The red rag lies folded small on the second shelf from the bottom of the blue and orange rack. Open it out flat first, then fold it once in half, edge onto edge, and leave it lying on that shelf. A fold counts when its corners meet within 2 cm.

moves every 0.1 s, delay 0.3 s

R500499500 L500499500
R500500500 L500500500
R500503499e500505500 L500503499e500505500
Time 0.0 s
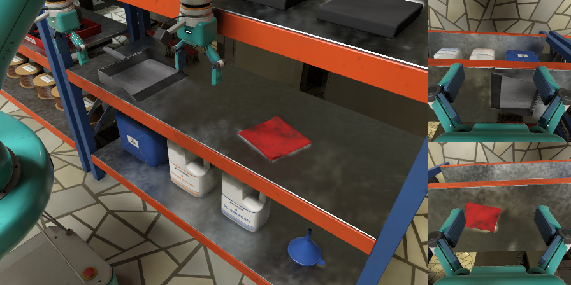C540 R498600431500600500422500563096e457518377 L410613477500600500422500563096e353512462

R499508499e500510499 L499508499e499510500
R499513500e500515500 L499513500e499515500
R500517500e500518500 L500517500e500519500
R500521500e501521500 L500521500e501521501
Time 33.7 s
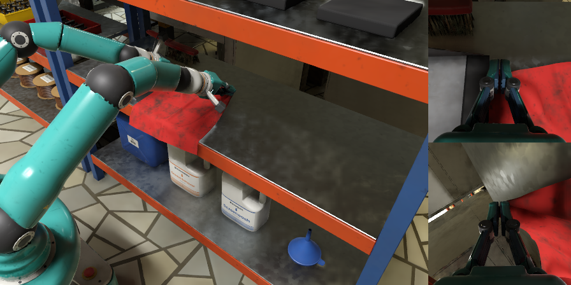C540 R520651502562551560442581492002e456593405 L476653540559551563573500432001e379598473

R509496511 L510496510
L504496503
L501496500
hold
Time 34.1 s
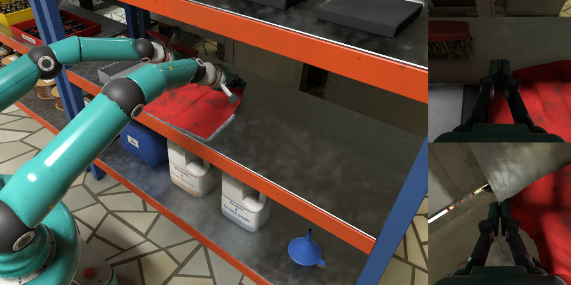C540 R528652513562551560442581492002e458607415 L484653551559551563573500431001e389615475

hold
L500498500
hold
R501498498 L501498499
R505499494 L508498497502501498500
R509500489 L515498495504502496500
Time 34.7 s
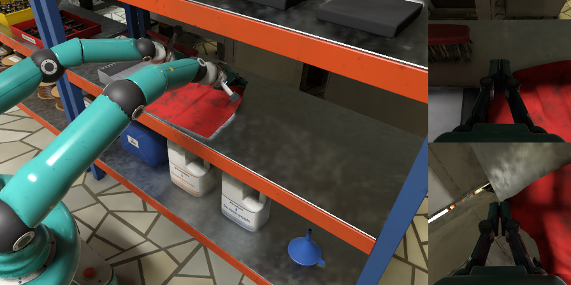C540 R528651513562550560442581492002e458608416 L485653551559550563573500431001e390618475

R511501487 L517499495505502495500
R510500488 L515498496505501495500
R506499493 L509498497503501497500
R501499497
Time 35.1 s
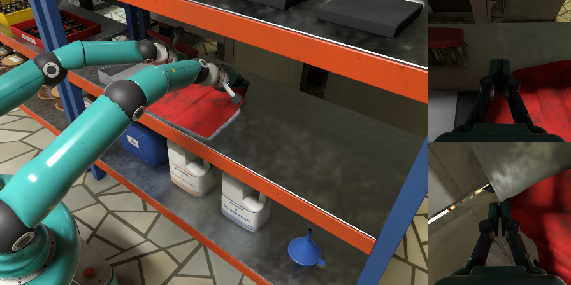C540 R530652511562550560442581492002e459608415 L488653550562547563572500430001e392621474

hold
hold
hold
R500498500500500500526 L500499500500500500540
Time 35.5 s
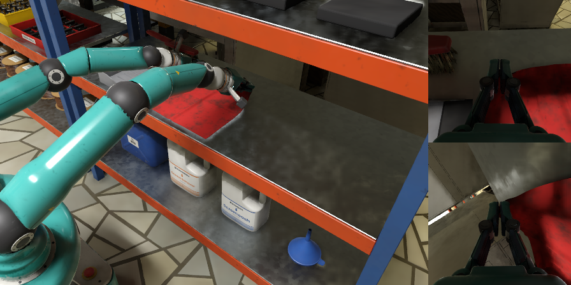C540 R533652508562550560442581492002e461607413 L493653549565541564571500429001e394624473

L500499500500500500540
L499499500500500500540
L499498500500500500539
hold
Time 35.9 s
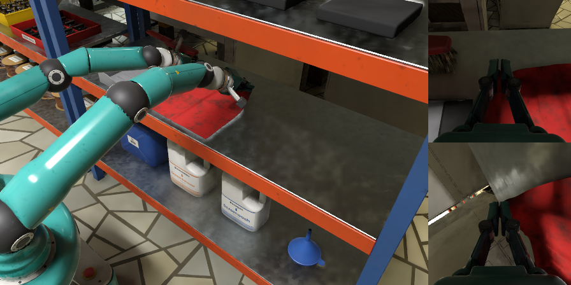C540 R533652508562550560442581492006e461607413 L493653549565541564570500429011e394625473

L500498499
hold
hold
hold
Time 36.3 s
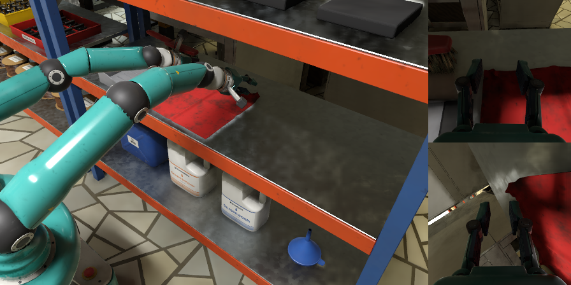C540 R533652508562550560442581492028e461607413 L493653549565541564571500429050e394624473

hold
R503497499489492490500 L498498501500499500480
R507496498478483479500 L497498503
R508495497473480476500 L496498504
R508495497473480475500 L496499504
R508495498473480475500 L496498503500499499500
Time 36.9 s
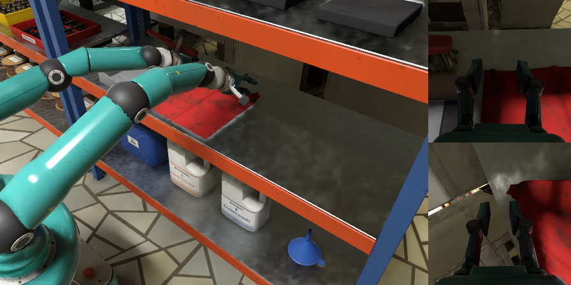C540 R534652508563550560452585478028e461607413 L492653549564541565571500430050e394624473

R507497499472480475500 L496499503
R506498501472480475500 L496498503501499500500
R505499502473480475500 L496498503
R505500503473480476500 L496498503500499500500
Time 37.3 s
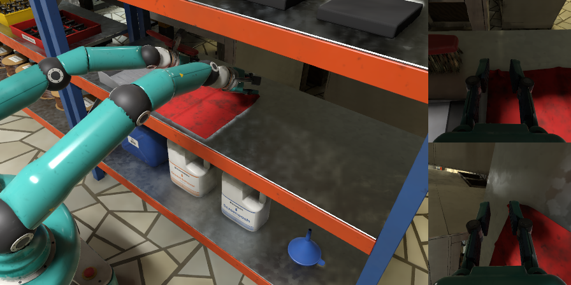C540 R538651507564550558503574432028e462610414 L490653551564541565572499430030e393623474

R504501504473480476500 L496498504
R503501504472479475500 L496499504
R503501503474481476500 L496499503500499500500
R502499502484488485500
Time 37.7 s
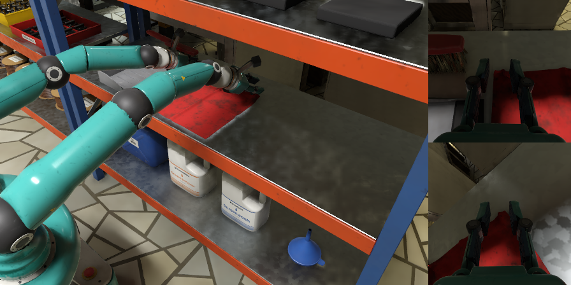C540 R540651508565550557547533418028e462614416 L489653553563541566573500431030e392623475

hold
hold
hold
R500505501500500500479 L501504501500500500477
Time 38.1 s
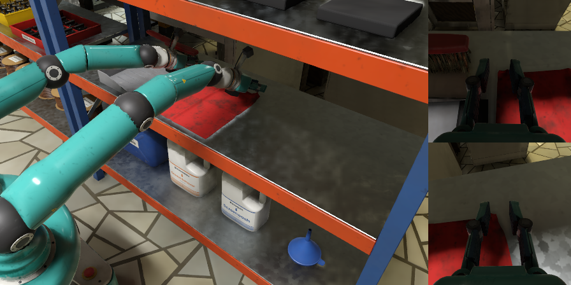C540 R541652509566549557566500425028e462616417 L488653554562541567573500432030e392623476

R501512502 L502510502
R503516503 L502514503
R503514502 L502513502
R502514502 L502512502
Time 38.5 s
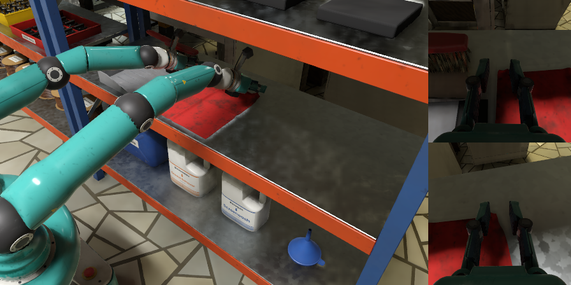C540 R541654510566549557566500425028e462617418 L488655554562541567573500432027e392624476

R502513502 L502512502
R505508498 L499507503
R508501494 L495502504
R509501492 L493502506
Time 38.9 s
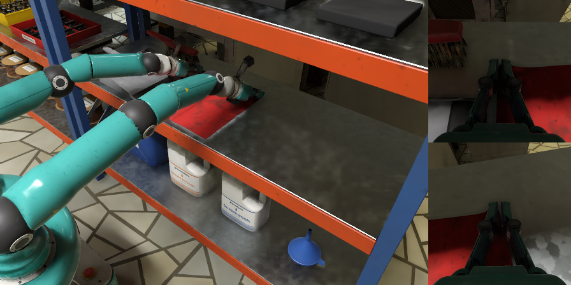C540 R543661511566549557566500425005e463623419 L489662555562541567573500432004e394630476

R508500492500500500500 L493500505
R505494494 L494494502
R500486495 L495487499
R494480495 L496481494
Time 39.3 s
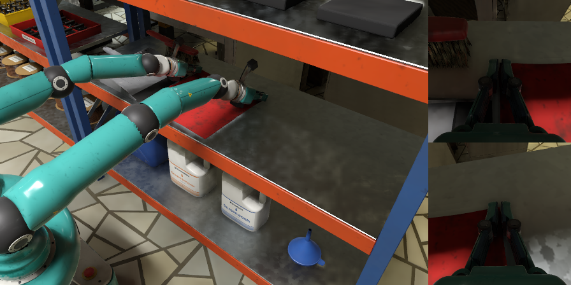C540 R546662509566548558566500425005e464625418 L488662557563540567573500432005e393631477

R490479494 L495480490
R488482495 L495482489
R489484495 L495484490
R494489496 L497489493
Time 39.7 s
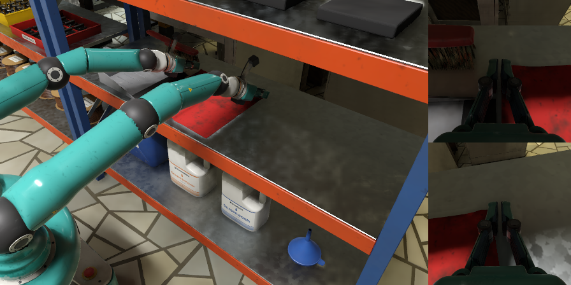C540 R545656506566549557566500425005e464617415 L486656556562541567573500432004e390622477

R498495498
hold
hold
hold
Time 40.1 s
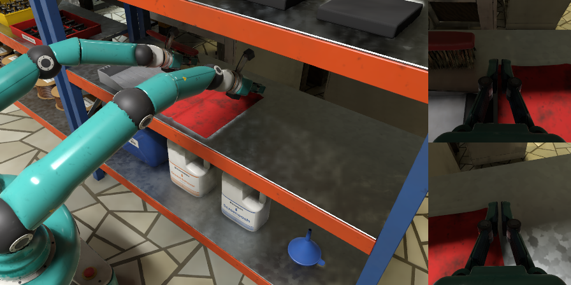C540 R542652505566549557566500425005e463611413 L485652553562541567573500432004e388616476

hold
R487492487500500500537 L488493485499499501537
R473487473499499501500 L476487470498498502500
R465483465 L470481462498498501500
R464490465499499502500 L470489461497498502500
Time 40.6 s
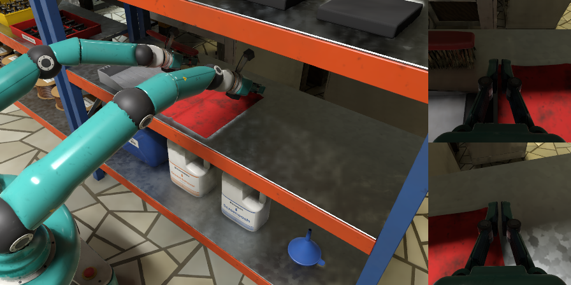C540 R540652503566549557566500424005e463607411 L483653551561542567574500432005e386611476

R463495465498499502500 L469495461497497503500
R463497463 L468497460497497503500
R463501463499499502500 L468501460497497503500
R463504464499499502500 L469503460497497503500
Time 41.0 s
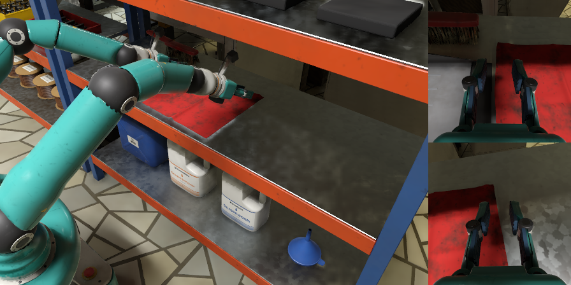C540 R525647488564550558567500426042e458588396 L470647534558545567576500435041e375591470

R463504464498499502500 L469503460497497503500
R463504464 L468503460497497503500
R464503464498499501500 L468503460497497503500
R465503465498499501500 L469503461497497503500
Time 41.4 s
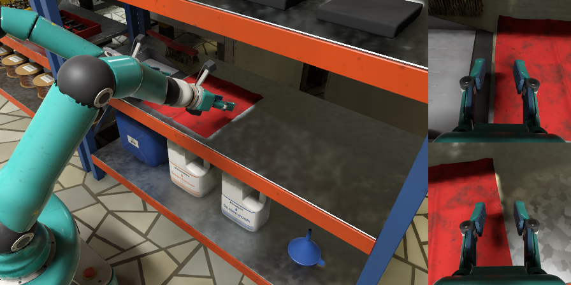C540 R509648472562552558568500427042e452577383 L457648517554550568578500438041e367580463

R476502476 L479502474
L492501490499499501500
R500501499
R500500500500500501500
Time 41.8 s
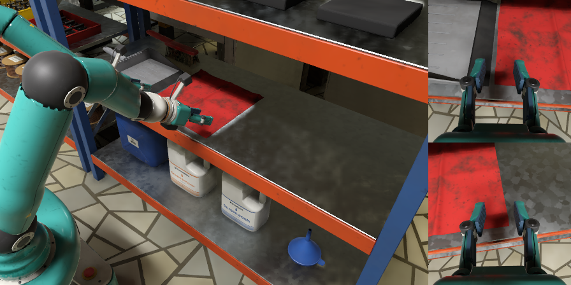C540 R495649458561554558569500428042e446571372 L445649501550554568580500440041e360573457

hold
hold
R501513502500500500477 L505512497500500500477
R502526503 L510525496
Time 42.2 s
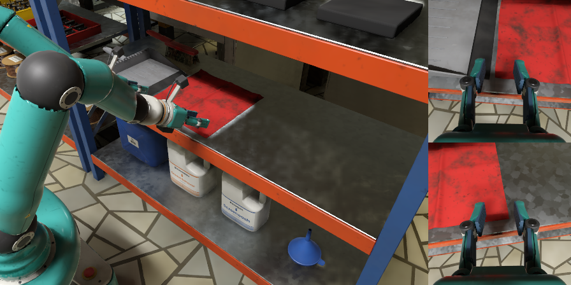C540 R495650458560555558569500428042e446571372 L445650501550554568581500441041e360573457

R504527505 L510526500
R504517504 L505517504
R502510502 L502510502
R500507501 L502507500
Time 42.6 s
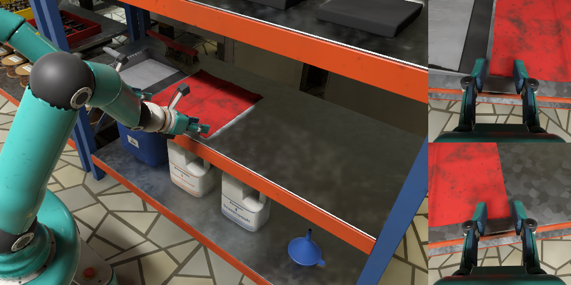C540 R496657459560555558569500428032e449573375 L448657500550555568581500441036e365576457

R497504502 L503504497
R496501503 L503501496
R496501503 L503501497
hold
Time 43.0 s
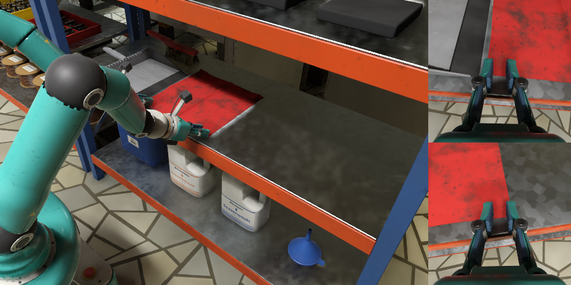C540 R496662461560554558569500428019e452576380 L449662501550554568581500441018e369580459

hold
hold
R499501500499500500491 L499501499499500501491
R499501500499500500491 L499501499499500501491
R499501500500500501491 L500501499499500500491
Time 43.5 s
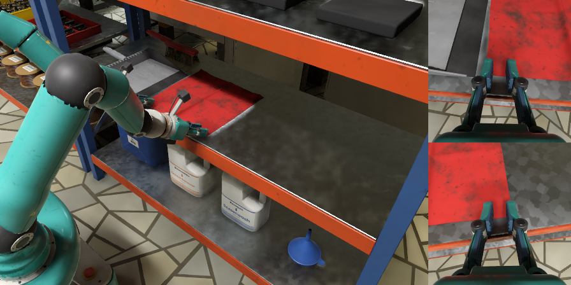C540 R496662461561554558569500428019e452576381 L450662500550554568581500441018e370580459

R500501499500500501495
L499501500500500501494
L499501500500500501495
L500501500500500500495
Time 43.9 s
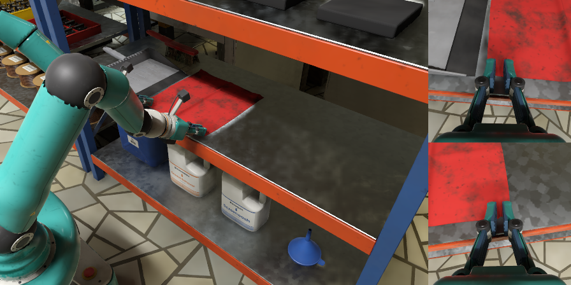C540 R496662461561554558569500428003e452576381 L450662500550554568581499441009e370580459

hold
hold
hold
hold
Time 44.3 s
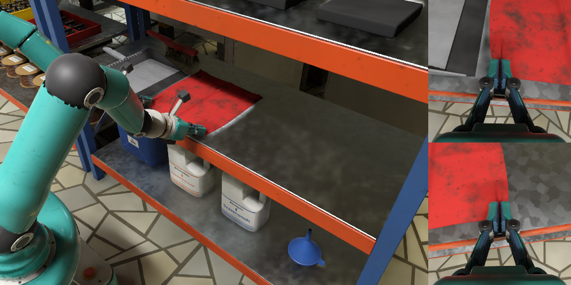C540 R496662461561554558569500428002e452576381 L450662500550554568581500441002e370580459

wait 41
R499500500499500500505
hold
hold
hold
hold
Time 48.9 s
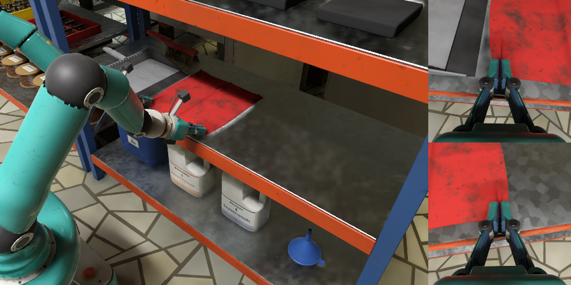C540 R496662461561554558569500428002e452576381 L450662500550554568581500441002e370580459

hold
R500501500500500501495
hold
hold
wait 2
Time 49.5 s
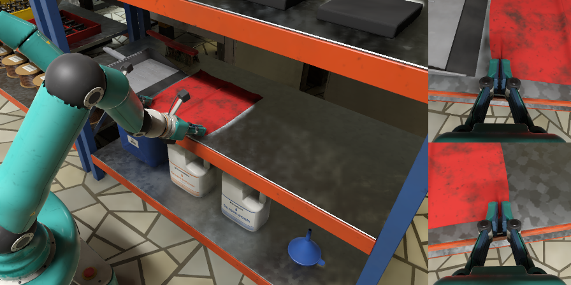C540 R496662461561554558569500428004e452576381 L450662500550554568581500441002e370580459

hold
hold
hold
R503486503 L503487504
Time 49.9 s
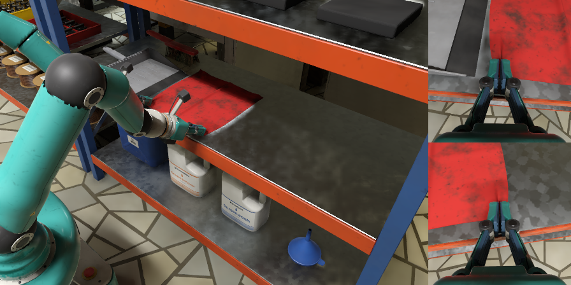C540 R496662461561554558569500428002e452576381 L450662500550554568581500441002e370580459

R507472508500500500500 L507473509500501500500
R514462516501500499500 L513463516500503499500
R520462523501501498500 L519463523501505499500
R524462528501501498500 L523463528502506499500
R524463530502501498500 L524463530502507499500
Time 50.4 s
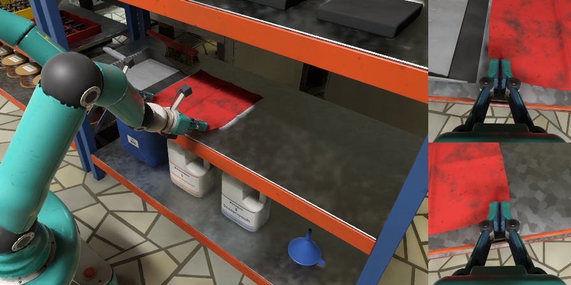C540 R498655464561554558569500428002e449574379 L452655503551554567580500440002e367578459

R526470533 L527470533502506498500
R529482536502501499500 L529482535501505498500
R531502536 L530503535501504499500
R530519534501500498500 L529519534
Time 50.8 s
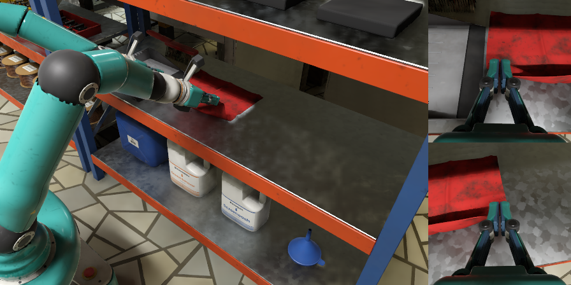C540 R508639476563552558568500426001e450576384 L462639516557552564574500433002e367580462

R529529533 L528529533
R528530532 L527530532
R526526530 L525526530
R523520527 L523520527
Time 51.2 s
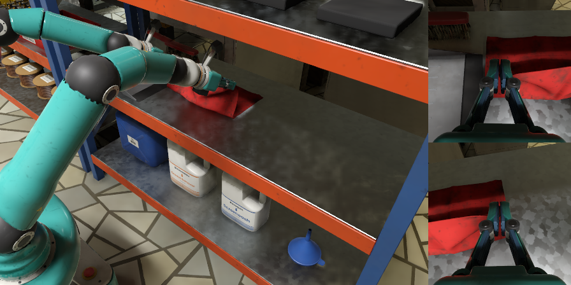C540 R521642492564551558567500426001e456589399 L475643531560551562571500430002e378593469

R520512522 L519512523
R515506516 L515507517
R508502509 L509502509
hold
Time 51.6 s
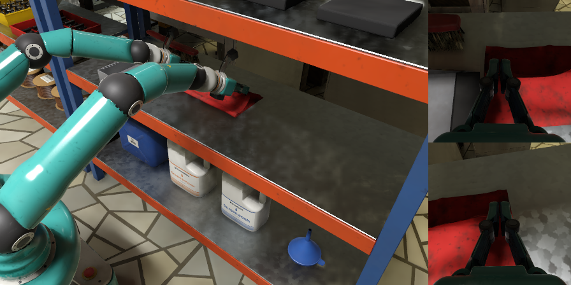C540 R531653505564550558567500426001e461605412 L485653544560551562571500430002e389613474

hold
hold
hold
R500498499
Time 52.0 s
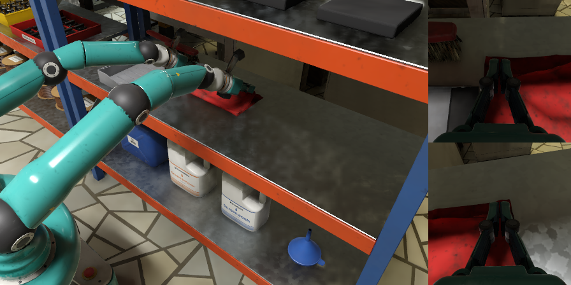C540 R534654509564550558567500426001e461610415 L488654548560550562571500430002e392619474

hold
R501498500 L501499502
R502498501 L503499505
hold
hold
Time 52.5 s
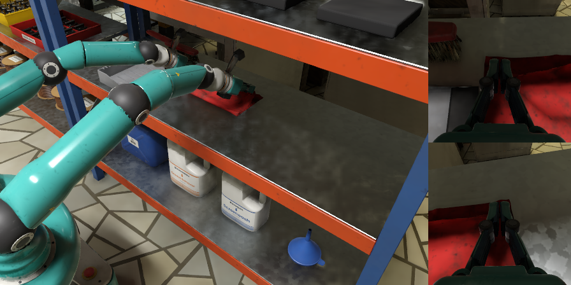C540 R534654509564550558567500426001e461610415 L489654548561550562571500430002e393620474

L500496500
hold
hold
hold
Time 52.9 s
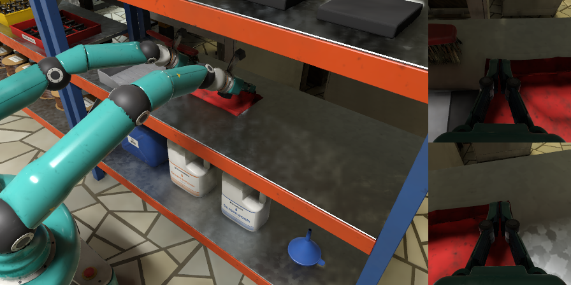C540 R535654509564550558567500426001e461610415 L489654549560550562571500430002e394623473

R500498500500500500540 L499499499500501500540
R500499500500500500540 L499499500500501500540
R499499500500500500540 L499498500500500500540
R499498499500500500540 L500498499500500500540
R500498499500500500536 L500498499500500500535
